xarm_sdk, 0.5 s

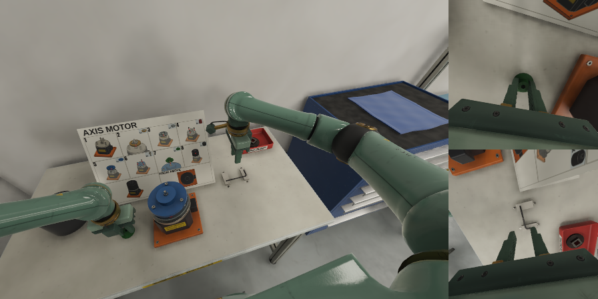R 511 -196 155, 1 0 -100, 100 -3 1, 30. L 424 223 17, 0 -1 -100, -3 -100 1, 21. Base. Camera 120 -25 628, 66 -21 -72, -31 -95 0
right.set_servo_cartesian([510.6, -195.8, 154.7, 179.7, 0.1, 88.2])
right.set_gripper_position(235)
left.set_servo_cartesian([424.1, 223.5, 17.1, 179.7, -0.3, -1.6])
left.set_gripper_position(160)
base.move(0.0, 0.0, 0.0)

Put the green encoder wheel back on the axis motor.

right.set_servo_cartesian([510.6, -195.6, 178.8, 180.2, 0.2, 88.2])
left.set_servo_cartesian([424.1, 223.4, 17.2, 179.7, -0.4, -1.6])
left.set_gripper_position(3)
